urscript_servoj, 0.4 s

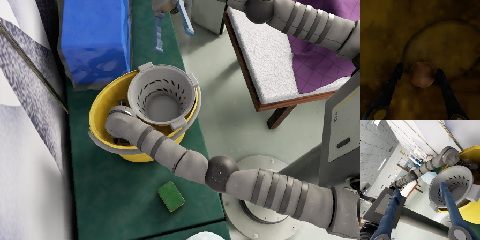R joints 91 15 -90 12 -78 158 -119, 634 -129 416, -39 91 -15, 72 20 -66, 112. L joints 78 1 -77 21 -129 93 -83, 739 106 77, 7 -12 -99, -96 -27 -4, 94. Camera 474 415 1127, 9 -38 -92, -96 -27 2
servoj([1.5942, 0.2620, -1.5658, 0.2074, -1.3580, 2.7579, -2.0824]) # right
rq_move(25) # right
servoj([1.3663, 0.0206, -1.3362, 0.3741, -2.2544, 1.6195, -1.4563]) # left
rq_move(63) # left

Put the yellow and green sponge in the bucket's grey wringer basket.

servoj([1.5945, 0.2609, -1.5678, 0.2053, -1.3600, 2.7617, -2.0861]) # right
servoj([1.4770, 0.1512, -1.3073, 0.6033, -2.2502, 1.7680, -1.5552]) # left
